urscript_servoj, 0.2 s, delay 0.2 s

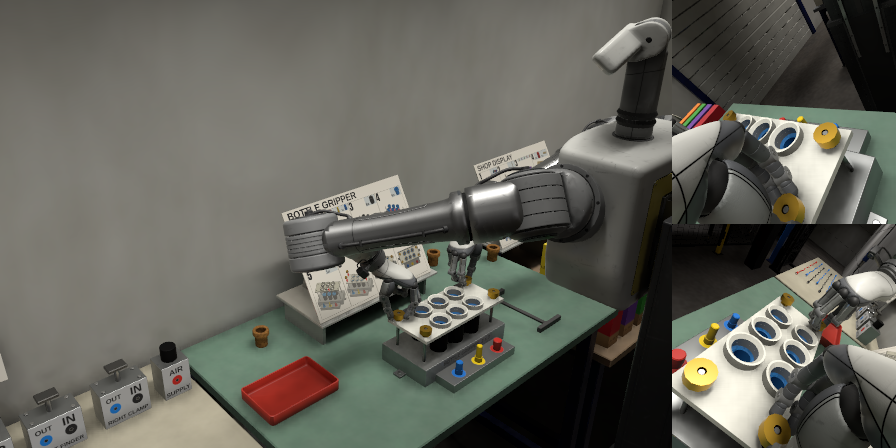R joints 54 58 -82 118 80 -38 -28, 493 -135 145, 0 -2 -100, -5 100 -2, 19, tips 15 32 134, 27 69 135, 6 64 133, -11 47 60. L joints 60 52 -81 109 105 -54 -69, 489 124 145, 0 -1 -100, 56 83 0, 21, tips 15 -31 134, 25 -68 135, 7 -69 134, -11 -46 60. Torso joints 913. Base. Camera -433 1122 1016, 69 -59 -42, -66 -76 -1
servoj([0.9480, 1.0207, -1.4332, 2.0635, 1.4010, -0.6679, -0.4877]) # right
rq_move(209) # right
set_thumb([0.015, 0.032, 0.134]) # right
set_index([0.027, 0.069, 0.135]) # right
set_middle([0.006, 0.064, 0.133]) # right
set_ring([-0.011, 0.047, 0.060]) # right
servoj([1.0470, 0.9008, -1.4107, 1.8948, 1.8330, -0.9458, -1.2023]) # left
rq_move(204) # left
set_thumb([0.015, -0.031, 0.134]) # left
set_index([0.025, -0.068, 0.135]) # left
set_middle([0.007, -0.069, 0.134]) # left
set_ring([-0.011, -0.046, 0.060]) # left
set_torso([0.913])
set_base([0.000, 0.000, 0.0000])

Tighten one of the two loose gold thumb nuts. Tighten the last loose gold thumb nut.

servoj([0.4680, 0.9166, -1.0887, 2.2076, 0.4836, -0.9459, 0.5507]) # right
rq_move(244) # right
set_thumb([0.018, 0.063, 0.122]) # right
set_index([0.024, 0.057, 0.131]) # right
set_middle([0.006, 0.057, 0.129]) # right
servoj([1.1197, 0.7607, -1.4278, 1.7523, 1.9260, -1.2834, -1.6622]) # left
rq_move(241) # left
set_thumb([0.018, -0.062, 0.123]) # left
set_index([0.023, -0.054, 0.130]) # left
set_middle([0.006, -0.057, 0.130]) # left
set_torso([0.914])
set_base([0.000, 0.000, 0.0005])
